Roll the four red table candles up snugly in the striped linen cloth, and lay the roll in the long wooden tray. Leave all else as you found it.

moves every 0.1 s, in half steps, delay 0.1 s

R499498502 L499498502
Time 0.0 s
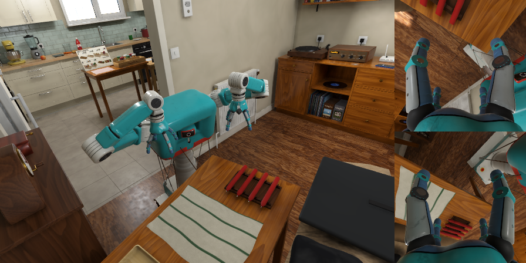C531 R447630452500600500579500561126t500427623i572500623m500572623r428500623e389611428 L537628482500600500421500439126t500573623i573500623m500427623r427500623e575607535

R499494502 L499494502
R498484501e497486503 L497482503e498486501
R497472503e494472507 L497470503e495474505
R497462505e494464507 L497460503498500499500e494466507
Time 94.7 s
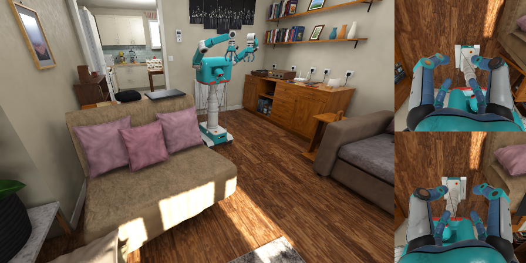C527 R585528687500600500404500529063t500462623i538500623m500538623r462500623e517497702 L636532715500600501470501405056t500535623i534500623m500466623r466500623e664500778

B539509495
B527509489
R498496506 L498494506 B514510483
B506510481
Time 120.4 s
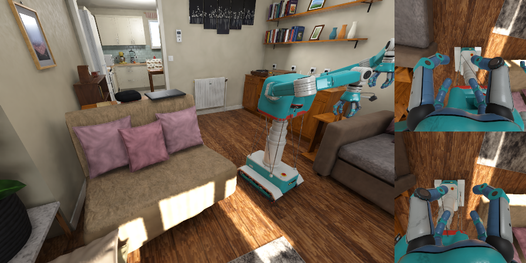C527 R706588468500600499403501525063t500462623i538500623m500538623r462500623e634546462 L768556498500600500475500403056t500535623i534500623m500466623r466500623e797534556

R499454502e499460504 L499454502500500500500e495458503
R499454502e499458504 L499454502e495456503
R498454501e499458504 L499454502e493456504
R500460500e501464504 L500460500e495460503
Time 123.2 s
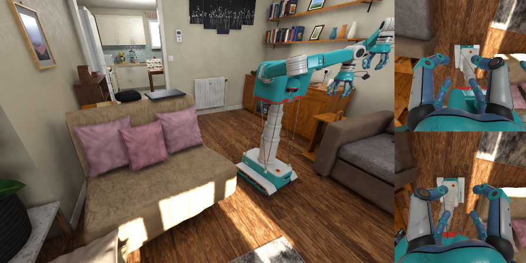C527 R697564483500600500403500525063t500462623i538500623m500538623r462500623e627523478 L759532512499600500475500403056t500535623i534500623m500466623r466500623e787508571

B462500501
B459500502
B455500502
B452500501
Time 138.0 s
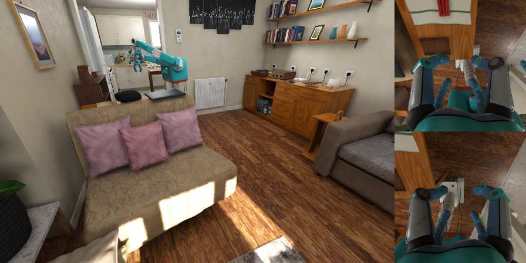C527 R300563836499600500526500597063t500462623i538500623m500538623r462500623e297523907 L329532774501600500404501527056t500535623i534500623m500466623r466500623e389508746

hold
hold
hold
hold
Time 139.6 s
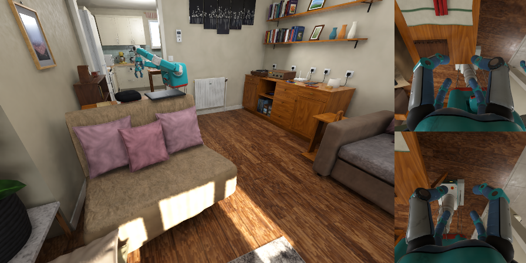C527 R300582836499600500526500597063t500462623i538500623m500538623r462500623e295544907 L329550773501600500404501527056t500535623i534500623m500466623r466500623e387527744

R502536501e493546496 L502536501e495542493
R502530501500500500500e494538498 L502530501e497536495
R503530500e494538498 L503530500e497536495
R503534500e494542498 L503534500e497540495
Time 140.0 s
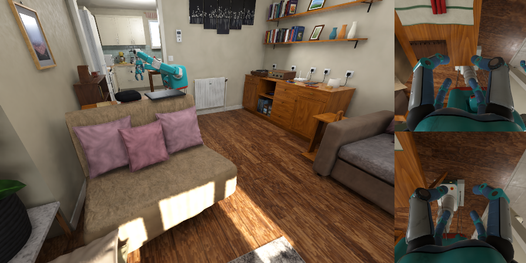C527 R300591836500600500526500597063t500462623i538500623m500538623r462500623e293553906 L329559773502600501404501527056t500535623i534500623m500466623r466500623e386536743

R502536501e491548498 L502536501e495542493
R502532501e493544499 L503532503e495538493
R502526501e494536498 L503524503499500502500e497532495
R502516501e494532498 L504516501e497526497
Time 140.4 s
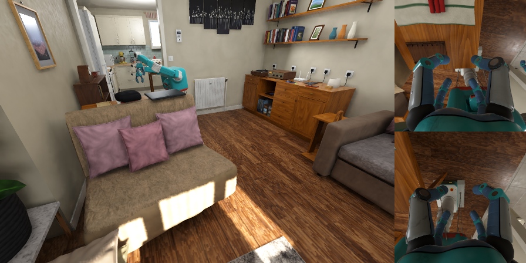C527 R300599836500600500526500597063t500462623i538500623m500538623r462500623e292563906 L329568773502600501404501527056t500535623i534500623m500466623r466500623e385544741

R503506503499500502500e495524496 Le499516502
hold
L503496503
hold
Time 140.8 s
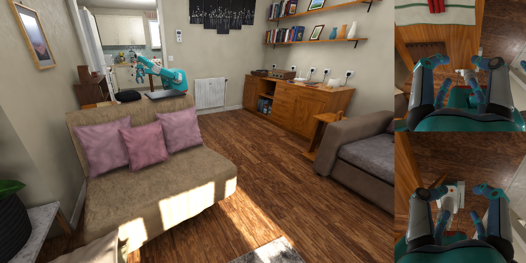C527 R300601836499600500526501597063t500462623i538500623m500538623r462500623e291568905 L329569773501600500404501527056t500535623i534500623m500466623r466500623e385548741

R500500500
L500504497t500502500i503500500m500497500r497500500
L495522472503500503500e517504480
L488546443506498505500t500503500i503500500m500497500r497500500e538500464
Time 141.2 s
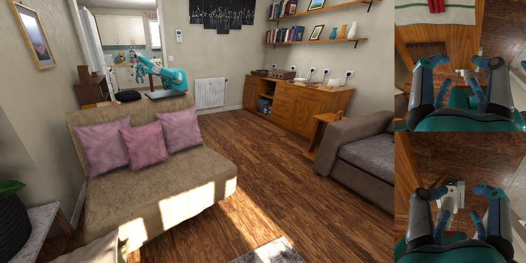C527 R300601836499600500526501597063t500462623i538500623m500538623r462500623e291568905 L329570773501600501404501527058t500536623i535500623m500465623r465500623e385548741

L485558428509498508500t500503500i504500500m500496500r496500500e545502459
L483562426510500506500t500503500e534518463
L483562426509500505500t500504500i505500500m500495500r495500500
L485562425508498506500i503500500m500497500r497500500
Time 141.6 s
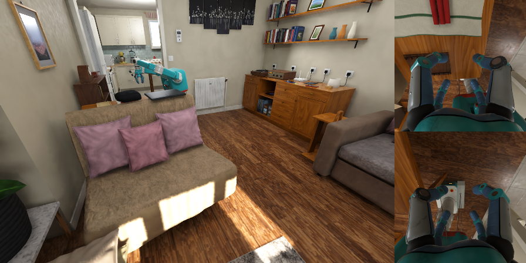C527 R300601836499600500526501597063t500462623i538500623m500538623r462500623e291567905 L325583757497600508404495526065t500539623i539500623m500461623r461500623e393549733

L486562426509498508500t500505500i505500500m500495500r495500500
L488560427509498508500t500503500i503500500m500497500r497500500
L486558426508500506500t500505500i505500500m500495500r495500500
L485556428508500506500t500503500m500497500
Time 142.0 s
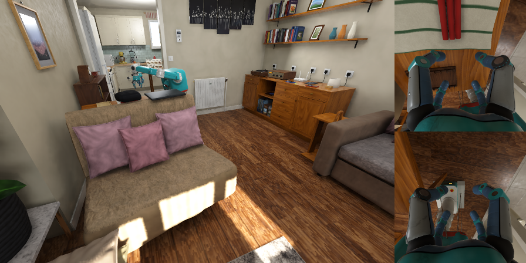C527 R300601836499600500526501597063t500462623i538500623m500538623r462500623e291567905 L322596743492599514404489524073t500543623i543500623m500457623r457500623e396559727

L482558431508498506500t500506500i507500500m500494500r493500500
L481560432508498506500i505500500m500495500
L481560445506500505500
L484560460503500503500
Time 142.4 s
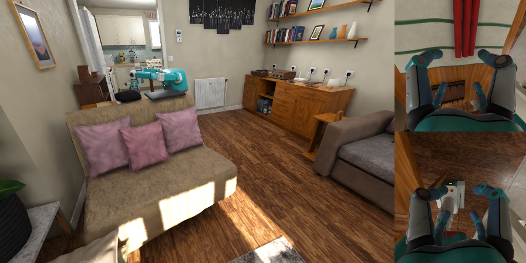C527 R300601836499600500526501597063t500462623i538500623m500538623r462500623e291567905 L317611725487597521404483523085t500550623i549500623m500451623r450500623e396567725

L486556476502500501500
L487554484
L486556488
L486554491
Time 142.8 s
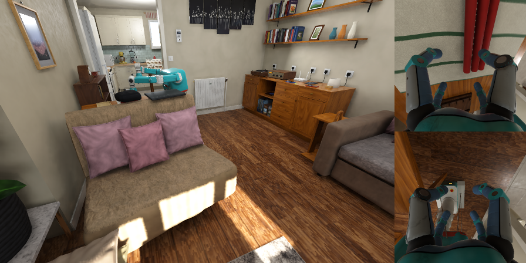C527 R300601836499600500526501597063t500462623i538500623m500538623r462500623e291567905 L314624720487597522404482523087t500550623i550500623m500450623r449500623e391575727

L491534495
L497510500
L502498501
hold
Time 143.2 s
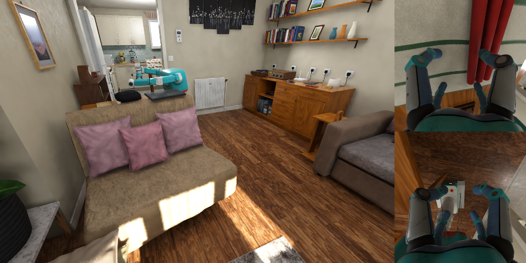C527 R300601836499600500526501597063t500462623i538500623m500538623r462500623e291567905 L312631719487597522404482523087t500550623i550500623m500450623r449500623e388579729

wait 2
L500502503
L499508504
L499510504
L500508503
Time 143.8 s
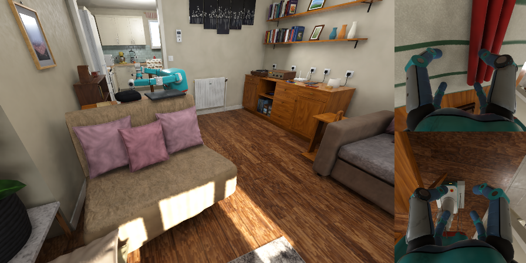C527 R300601836499600500526501597063t500462623i538500623m500538623r462500623e291567905 L312632719487597522404482523087t500550623i550500623m500450623r449500623e388580729

L504504498
L506498492
L507496488
L509496486r501500501
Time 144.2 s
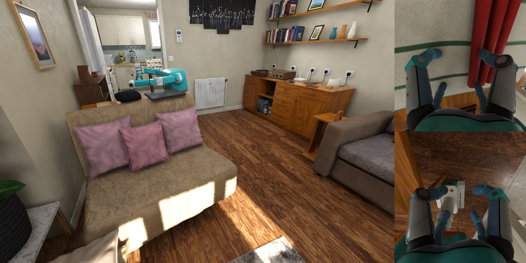C527 R300601836499600500526501597063t500462623i538500623m500538623r462500623e291567905 L312634719487597522404482523087t500550623i550500623m500450623r449500623e389580729

L510498485
L510498482
L507494488503500503500
L504492495506500505500r502500500
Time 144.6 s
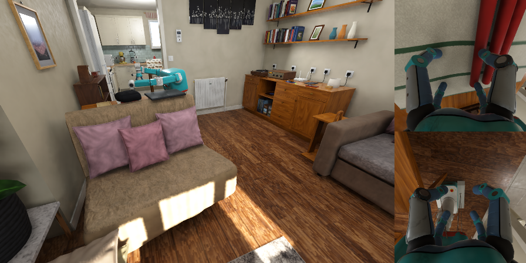C527 R300601836499600500526501597063t500462623i538500623m500538623r462500623e291567905 L314633715487597522404482522087t500550623i550500623m500450623r448500623e389580728

hold
hold
L500496503
Lr499500500
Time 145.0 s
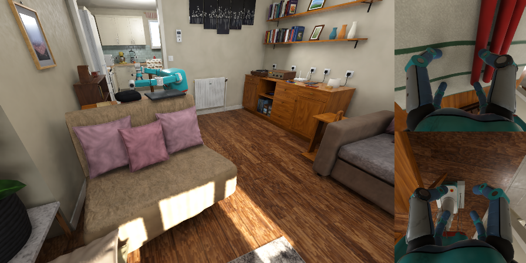C527 R300601836499600500526501597063t500462623i538500623m500538623r462500623e291567905 L314633715485596525405479522087t500550623i550500623m500450623r450500623e390581728

L500496503
L495496509497502497500
L492496516495504496500
L493498515496502499500
